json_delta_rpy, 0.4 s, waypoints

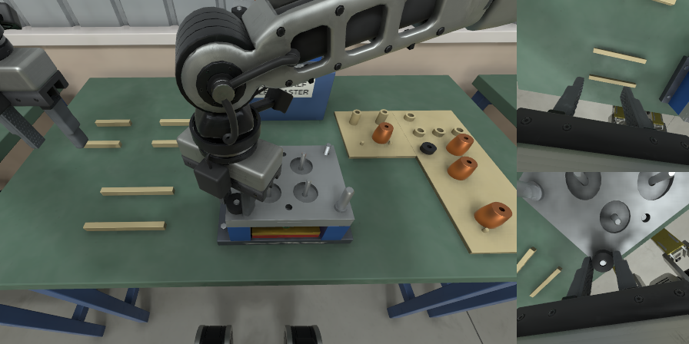R 298 32 117, 0 0 -100, -49 -87 0, 30. L 370 299 174, 0 0 -100, 0 -100 0, 56. Base. Head 0 52. Camera 115 0 419, 62 0 -79, 0 -100 0

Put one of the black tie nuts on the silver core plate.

{"right": {"position": {"x": 0.0, "y": -0.1, "z": -1.4}, "rotation": {"roll": 0.1, "pitch": 0.0, "yaw": 0.0}, "grip": 0.41}, "left": {"position": {"x": -0.1, "y": 0.1, "z": 0.0}}, "head": {"pan": -0.1, "tilt": 0.0}}
